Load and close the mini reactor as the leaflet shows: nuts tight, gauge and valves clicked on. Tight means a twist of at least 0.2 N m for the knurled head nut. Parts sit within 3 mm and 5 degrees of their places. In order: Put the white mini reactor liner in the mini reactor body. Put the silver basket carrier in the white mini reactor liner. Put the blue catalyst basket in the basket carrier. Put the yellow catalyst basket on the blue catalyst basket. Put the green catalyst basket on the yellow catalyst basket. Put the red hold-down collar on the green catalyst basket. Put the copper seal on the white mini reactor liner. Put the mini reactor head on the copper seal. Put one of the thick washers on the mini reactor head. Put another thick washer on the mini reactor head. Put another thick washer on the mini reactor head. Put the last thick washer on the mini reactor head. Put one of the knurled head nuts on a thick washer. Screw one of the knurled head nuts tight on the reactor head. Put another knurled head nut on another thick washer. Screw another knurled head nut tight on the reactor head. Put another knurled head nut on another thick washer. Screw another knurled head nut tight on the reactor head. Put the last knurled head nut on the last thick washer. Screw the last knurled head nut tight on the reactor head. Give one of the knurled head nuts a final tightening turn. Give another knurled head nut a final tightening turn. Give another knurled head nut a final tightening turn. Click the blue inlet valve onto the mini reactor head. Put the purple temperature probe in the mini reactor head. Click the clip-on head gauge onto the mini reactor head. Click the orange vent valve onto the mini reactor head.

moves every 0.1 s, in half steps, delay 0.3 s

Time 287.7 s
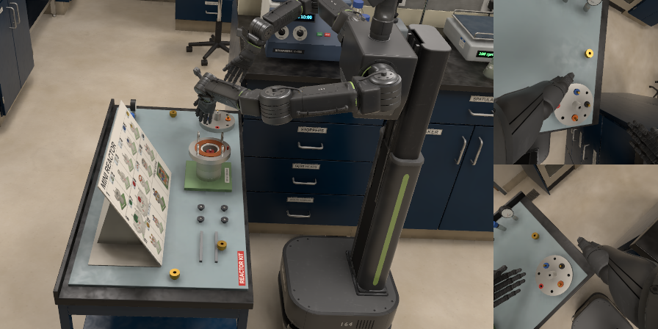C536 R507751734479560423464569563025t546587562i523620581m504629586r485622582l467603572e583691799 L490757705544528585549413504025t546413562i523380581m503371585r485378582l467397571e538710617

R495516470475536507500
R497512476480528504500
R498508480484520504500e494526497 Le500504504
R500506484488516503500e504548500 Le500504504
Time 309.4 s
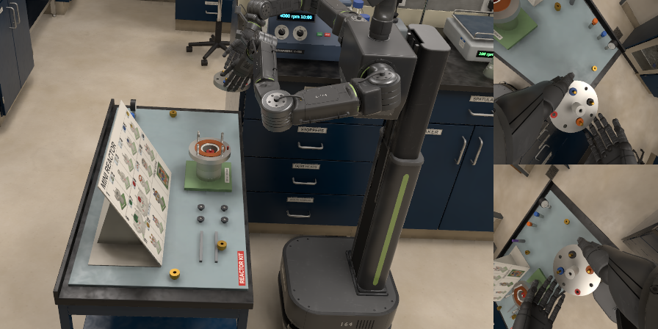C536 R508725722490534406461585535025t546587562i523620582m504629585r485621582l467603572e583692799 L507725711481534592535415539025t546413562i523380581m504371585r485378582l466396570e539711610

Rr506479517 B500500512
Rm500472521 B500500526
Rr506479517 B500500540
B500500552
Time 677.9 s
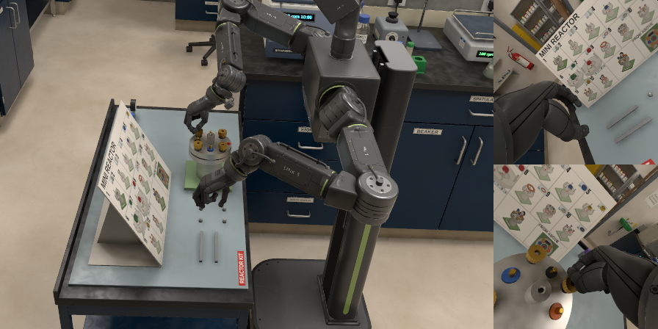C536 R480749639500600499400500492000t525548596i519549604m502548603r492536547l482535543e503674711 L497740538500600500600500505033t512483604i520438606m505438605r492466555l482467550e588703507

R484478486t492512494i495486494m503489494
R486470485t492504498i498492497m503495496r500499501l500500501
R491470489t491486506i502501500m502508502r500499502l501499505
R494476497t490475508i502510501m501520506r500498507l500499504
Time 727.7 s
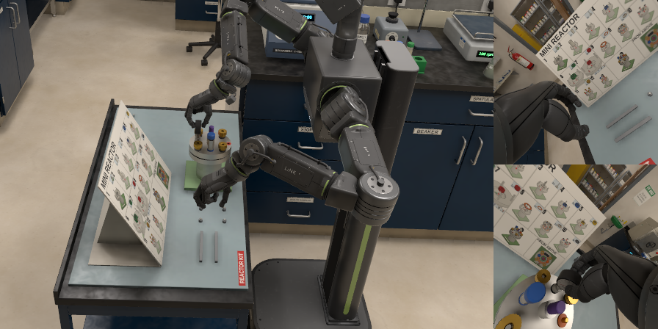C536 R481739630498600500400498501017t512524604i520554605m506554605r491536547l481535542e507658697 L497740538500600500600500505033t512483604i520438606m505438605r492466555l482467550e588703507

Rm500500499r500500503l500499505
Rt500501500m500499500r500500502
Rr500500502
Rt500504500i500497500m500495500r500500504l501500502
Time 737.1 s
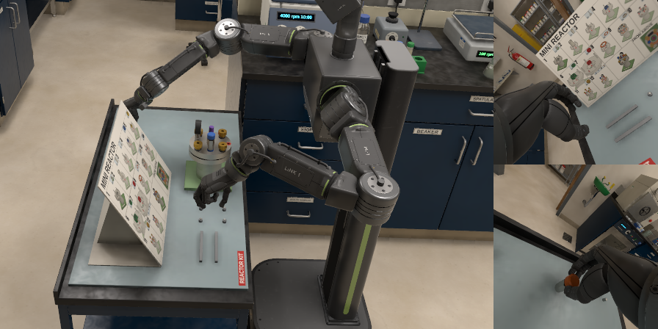C536 R418776682500600500404500529018t512523604i520552605m506554605r492534551l483533546e500699709 L497740538500600500600500505033t512483604i520438606m505438605r492466555l482467550e588703507

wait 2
R506478499e500482502
R512456497r500501499l500501500e501464510
R531436487
R554426474
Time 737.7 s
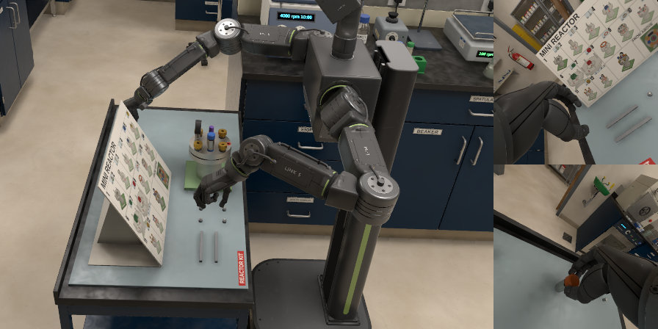C536 R418776682500600500404500529018t512523604i520552605m506554605r492535548l482534543e500699709 L497740538500600500600500505033t512483604i520438606m505438605r492466555l482467550e588703507

R576418460t502513497i499494498m499494497r499501499
R589412452t502515496i499493498m499493497
R597412447t502516495i499492497m499492496e521426528
R603412445m500493497
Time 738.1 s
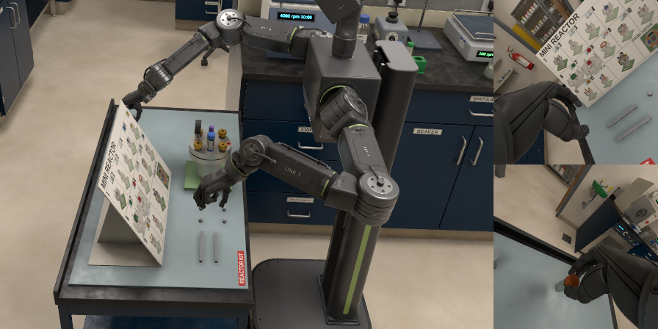C536 R423767679499600500404499530018t512523604i520552605m506554605r492536547l482535543e501692713 L497740538500600500600500505033t512483604i520438606m505438605r492466555l482467550e588703507

R604416442
R608420440
R610424440500502498500
R614428439e516430484
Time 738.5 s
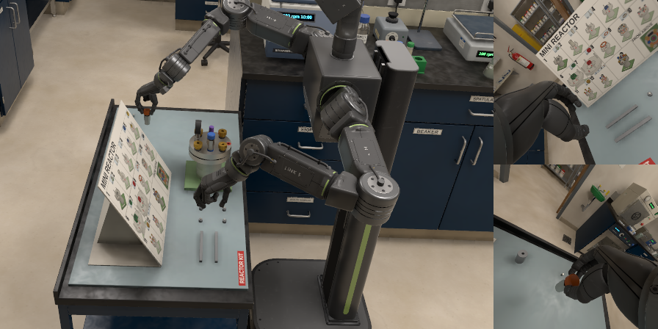C536 R437753671499600500404499530017t513523604i520552605m505553605r491536547l482535543e505681718 L497740538500600500600500505033t512483604i520438606m505438605r492466555l482467550e588703507

R616436437e517420468
R618442435e520402447
R622454434e525398431
R624464434e527398417
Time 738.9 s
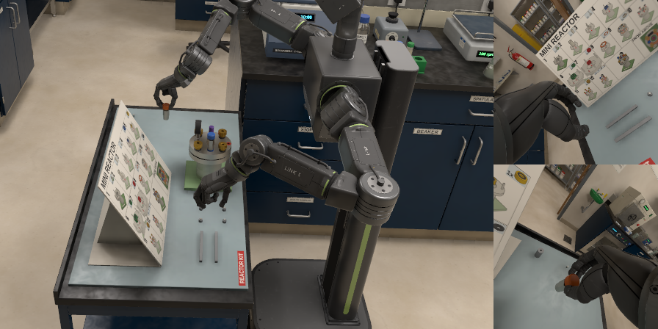C536 R455741661499600500405499530017t513523604i520552605m505553605r491536547l482535543e507671719 L497740538500600500600500505033t512483604i520438606m505438605r492466555l482467550e588703507

R622482434e524414409
R618498439e522434405
R599514449e513460414
R578520461e505480431
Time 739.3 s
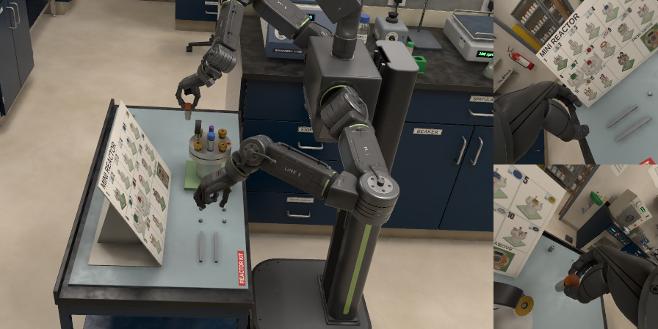C536 R473734650499600500405499530017t513523604i520552605m505553605r491536547l482535543e511656710 L497740538500600500600500505033t512483604i520438606m505438605r492466555l482467550e588703507

R548516477
R525510489
hold
hold
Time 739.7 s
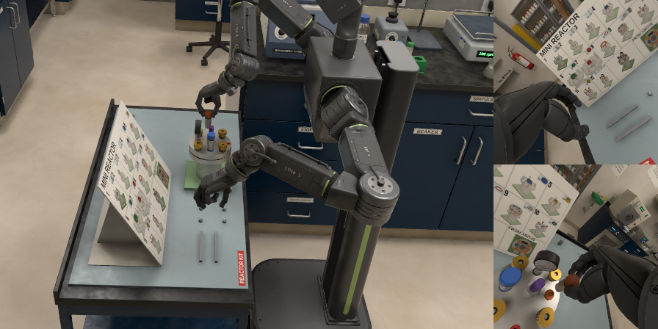C536 R488736641499600500405499531017t513523604i520552605m505553605r491536547l482535543e514647696 L497740538500600500600500505033t512483604i520438606m505438605r492466555l482467550e588703507

hold
hold
hold
hold
R500504502t500516495
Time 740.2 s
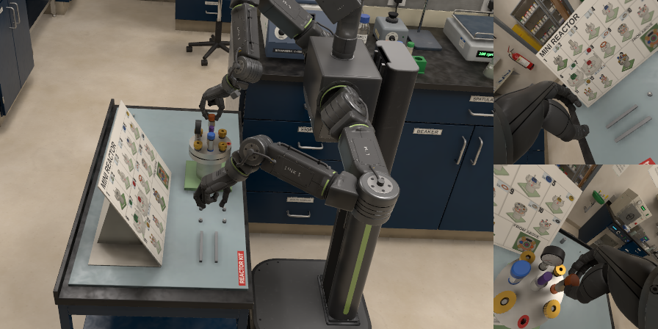C536 R490737640500600500405500530017t513523604i520552605m505553605r491536547l482535543e513647694 L497740538500600500600500505033t512483604i520438606m505438605r492466555l482467550e588703507

R500512502
R502520502
R502524502
hold
R502510502
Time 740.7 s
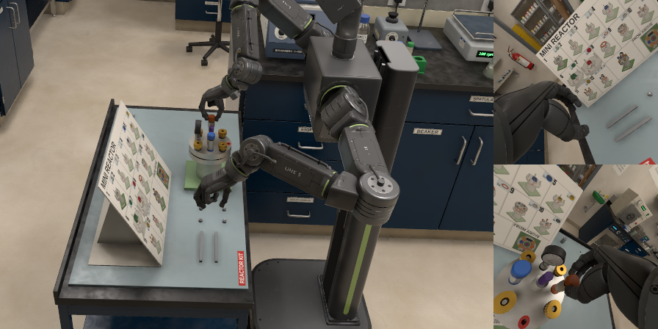C536 R490738640500600500405500530017t512523604i520552605m505553605r491536547l482535543e513647693 L497740538500600500600500505033t512483604i520438606m505438605r492466555l482467550e588703507

hold
hold
hold
Rt502512497i499494499m500494498
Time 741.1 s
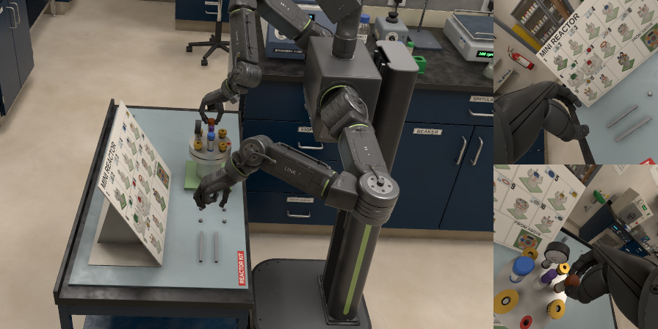C536 R490741640500600500405500530017t512523604i520552605m505554605r491536547l482535543e511649692 L497740538500600500600500505033t512483604i520438606m505438605r492466555l482467550e588703507

Rt501504499i500498499m500498499
Rt500499500i500501500m500501500
Rt500499500m500501500
Rt500499500i500502500m500502500
Rt500498500i500503500m500502500
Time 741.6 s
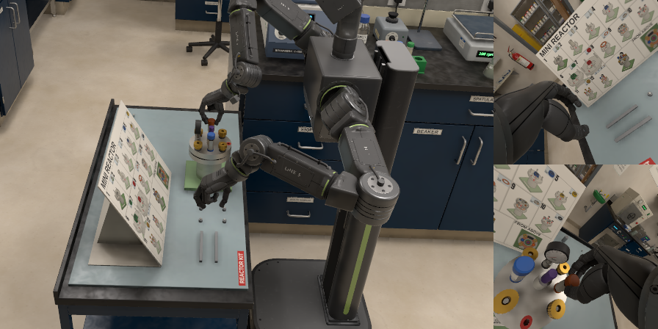C536 R490741640500600500405500530018t512522604i520552605m505554605r491536547l482535543e511649692 L497740538500600500600500505033t512483604i520438606m505438605r492466555l482467550e588703507

Rt500496500i500504500m500504500
Rt500497500
Rt500499500i500503500m500503500r500499503l500498502
Ri500503500l500499502
Rt501500500r500498506l501498504
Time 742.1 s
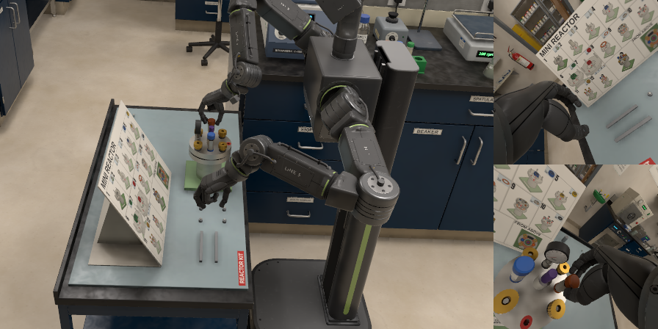C536 R490741640500600500405500530026t512519604i520557605m505558605r491536547l482535543e511649692 L497740538500600500600500505033t512483604i520438606m505438605r492466555l482467550e588703507

Rr500500503l500500503
Rr500500503l500500502
Rl500500501
R502498504r500500502l500500501
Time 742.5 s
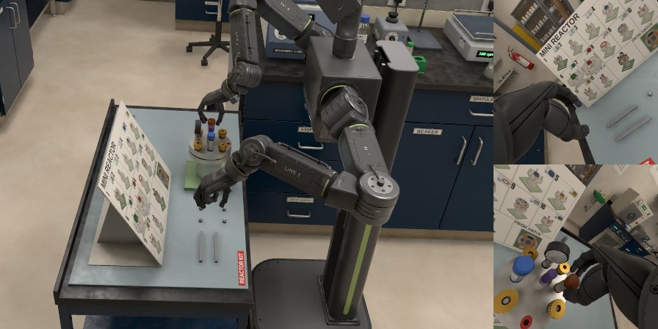C536 R490741640500600500405500530029t512518604i520560605m505560605r491534552l482533546e511649692 L497740538500600500600500505033t512483604i520438606m505438605r492466555l482467550e588703507

R502490504l500500501
R502480504l501500501
R502474502r500499501l501500501
R502474502t500502500i500499500m500498500l501499502
R502480500t500504500i500497500m500496500
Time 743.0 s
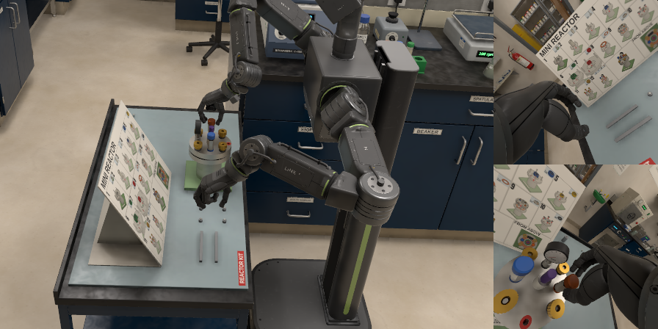C536 R490740640500600500405500530029t513518604i520560605m505560605r491535554l481534548e512649692 L497740538500600500600500505033t512483604i520438606m505438605r492466555l482467550e588703507

R504488500t500504500m500496500
Rt500504500i500496500m500496500
Rt500503500m500496500
Rt500503500i500496500m500496500
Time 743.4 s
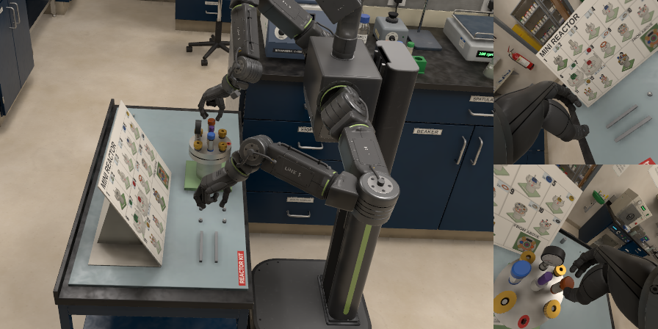C536 R490737640500600500405500530024t513521604i520558605m505557605r491534555l482533550e513647694 L497740538500600500600500505033t512483604i520438606m505438605r492466555l482467550e588703507

Rt500503500i500497500m500496500
Rt500503500i500496500m500496500
Rt500503500i500496500m500496500
Rt500504500i500496500m500497500
